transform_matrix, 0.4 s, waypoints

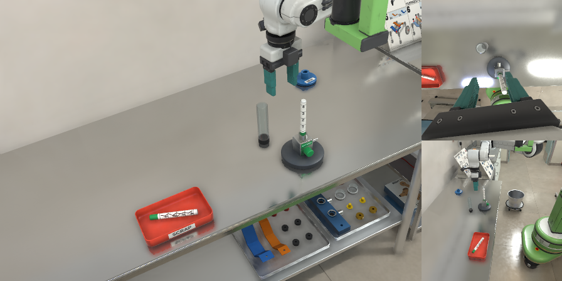R 720 153 225, 0 0 -100, 15 -99 0, 60. Base. Camera -91 631 856, 73 -24 -65, -40 -91 -12
matrix: 0.989 0.149 0.000 0.720 0.149 -0.989 -0.001 0.153 0.000 0.001 -1.000 0.225; gripper: 0.060
base: 0.000 0.000 0.000

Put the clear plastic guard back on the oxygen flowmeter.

matrix: 0.957 0.290 -0.001 0.777 0.290 -0.957 -0.002 0.184 -0.002 0.002 -1.000 0.186
